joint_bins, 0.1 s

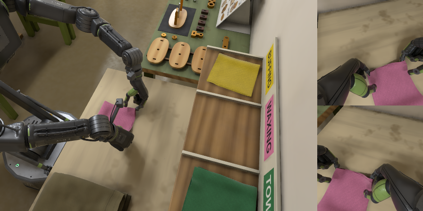R joints 83 22 -98 55 102 -57 46, 609 -82 37, -41 44 -80, 88 -5 -48, 15, tips 15 25 124, 15 68 125, 6 43 74, -10 41 65, -21 39 59. L joints 71 17 -71 55 77 -69 49, 605 51 37, -41 -45 -79, -88 -4 48, 15, tips 15 -26 124, 15 -68 125, 6 -44 73, -10 -41 65, -21 -39 59. Torso joints 384. Base. Camera 846 -497 896, -12 56 -82, 96 26 4

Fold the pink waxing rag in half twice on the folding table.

129 128 128 127 125 130 127 38 128 128 128 128 128 128 128 128 128 128 128 128 128 128 128 128 130 128 130 125 131 127 41 128 128 128 128 128 128 128 128 128 128 128 128 128 128 128 128 128 128 128
